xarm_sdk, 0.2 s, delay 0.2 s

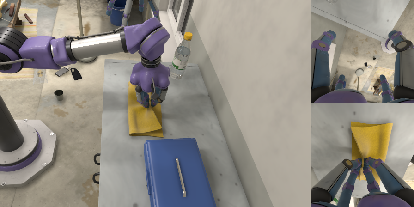R 782 -341 954, 13 -2 -99, -68 72 -11, 0, tips 0 -10 181, 14 2 182, 2 9 183, -12 -4 182. L 737 19 1071, 0 0 -100, -41 -91 0, 195, tips 0 110 179, 110 0 179, 0 -110 179, -110 0 179. Camera 630 -854 1554, 21 63 -75, 98 -14 16
right.set_servo_cartesian([782.4, -341.3, 954.0, -173.9, 4.8, -136.1])
right.set_gripper_position(0)
right.move_thumb(0.0, -10.2, 180.7)
right.move_index(13.6, 1.9, 181.7)
right.move_middle(2.2, 9.3, 183.4)
right.move_ring(-12.0, -3.6, 181.5)
left.set_servo_cartesian([737.1, 19.0, 1070.7, -180.0, -0.1, -24.2])
left.set_gripper_position(850)
left.move_thumb(0.0, 109.8, 178.8)
left.move_index(109.9, 0.0, 178.8)
left.move_middle(0.0, -109.9, 178.8)
left.move_ring(-109.9, 0.0, 178.8)

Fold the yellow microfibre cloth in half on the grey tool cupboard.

right.set_servo_cartesian([782.0, -342.1, 953.6, -175.1, 6.0, -137.2])
right.move_thumb(0.0, 18.2, 161.8)
right.move_index(-28.3, 0.0, 151.4)
right.move_middle(0.0, -35.0, 151.9)
right.move_ring(27.6, -0.4, 150.9)
left.set_servo_cartesian([737.1, 18.8, 1070.6, -179.9, 0.0, -24.2])
